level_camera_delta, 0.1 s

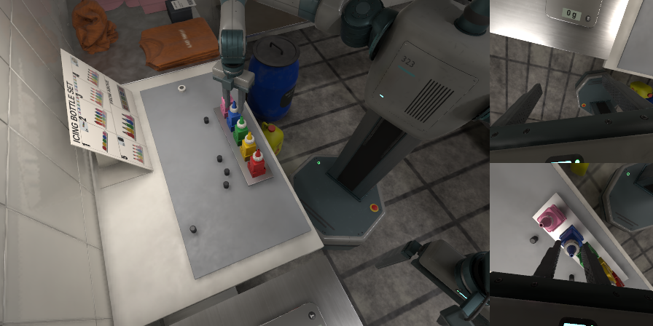R -26 743 653, 0 100 0, 88 0 -47, 43. L 342 579 40, 0 100 0, -69 0 73, 128. Base. Camera 876, 2 87 49, 100 -2 0

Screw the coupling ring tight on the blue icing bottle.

R500500500500512500483 L500500500500500500500 B500500500
